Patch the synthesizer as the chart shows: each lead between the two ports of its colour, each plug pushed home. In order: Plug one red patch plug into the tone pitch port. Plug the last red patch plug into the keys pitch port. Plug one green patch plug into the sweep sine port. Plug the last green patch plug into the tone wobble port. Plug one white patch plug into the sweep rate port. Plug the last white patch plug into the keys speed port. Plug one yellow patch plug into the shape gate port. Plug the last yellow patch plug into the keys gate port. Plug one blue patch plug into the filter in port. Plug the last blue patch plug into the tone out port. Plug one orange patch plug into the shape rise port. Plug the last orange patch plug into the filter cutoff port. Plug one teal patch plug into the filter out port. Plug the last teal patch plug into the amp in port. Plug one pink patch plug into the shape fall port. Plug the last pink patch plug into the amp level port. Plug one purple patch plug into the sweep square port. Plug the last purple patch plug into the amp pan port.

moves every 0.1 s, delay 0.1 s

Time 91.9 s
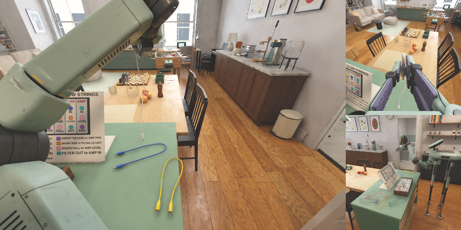C531 R469512386465542584592500539010e433537288 E499531

hold
hold
hold
hold
hold
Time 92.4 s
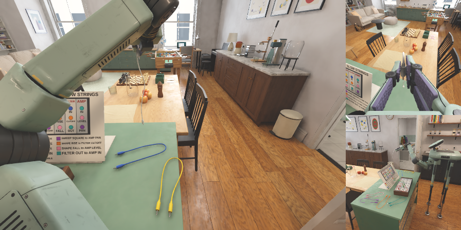C531 R469512386465542584592500539010e433537288 E499531

hold
hold
hold
hold
hold
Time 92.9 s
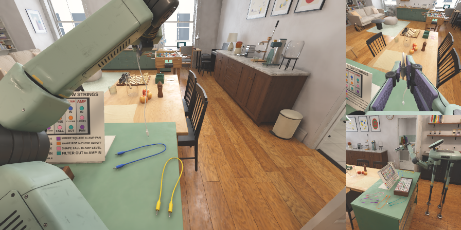C531 R469512386465542584592500539010e433537288 E499531

hold
hold
hold
hold
hold
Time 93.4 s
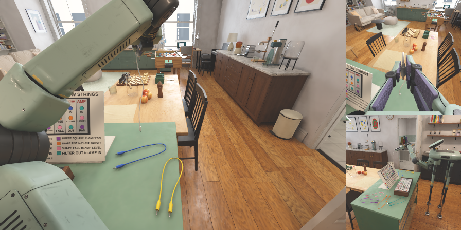C531 R469512386465542584592500539010e433537288 E499531

hold
hold
hold
hold
hold
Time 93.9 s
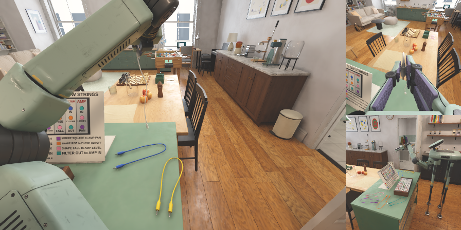C531 R469512386465542584592500539010e433537288 E499531

hold
hold
hold
hold
hold
